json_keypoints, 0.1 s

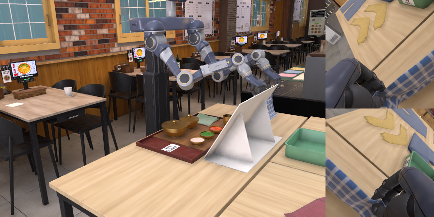R 629 -3 144, 0 0 -100, 99 14 0, 0, tips 16 42 122, 23 54 125, 4 51 124, -13 47 122, -27 49 109. L 631 203 145, 0 -1 -100, -99 15 0, 0, tips 13 -46 122, 21 -55 126, 3 -52 125, -13 -47 122, -28 -49 109. Base. Camera 1225 -1452 547, -64 72 -28, 75 66 -4
{"right": {"points": [629.2, -3.0, 264.1, 619.3, -4.2, 144.1, 639.1, -1.5, 144.1], "thumb": [15.8, 41.9, 122.3], "index": [22.5, 54.0, 125.4], "middle": [3.9, 50.7, 123.6], "ring": [-12.5, 47.4, 121.6], "little": [-27.2, 49.3, 109.3]}, "left": {"points": [630.7, 204.0, 265.3, 620.9, 204.7, 145.3, 640.7, 201.8, 145.3], "thumb": [13.2, -45.7, 121.9], "index": [20.7, -55.2, 126.3], "middle": [2.7, -52.1, 124.6], "ring": [-12.7, -47.0, 121.7], "little": [-27.7, -49.0, 109.2]}, "base": [0.0, 0.0, 0.000]}

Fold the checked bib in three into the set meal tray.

{"right": {"points": [619.4, -7.2, 282.7, 609.4, -8.2, 162.7, 629.3, -6.1, 162.7], "thumb": [18.5, 63.6, 112.0], "index": [19.8, 38.5, 118.6], "middle": [4.4, 46.6, 121.3], "ring": [-12.5, 47.8, 121.6], "little": [-27.1, 49.3, 109.3]}, "left": {"points": [626.3, 200.5, 284.4, 616.5, 201.5, 164.4, 636.2, 197.9, 164.4], "thumb": [18.4, -65.4, 112.1], "index": [19.3, -36.3, 118.6], "middle": [4.1, -45.5, 121.4], "ring": [-12.7, -46.9, 121.7], "little": [-27.6, -49.0, 109.2]}, "base": [0.0, 0.1, 0.000]}
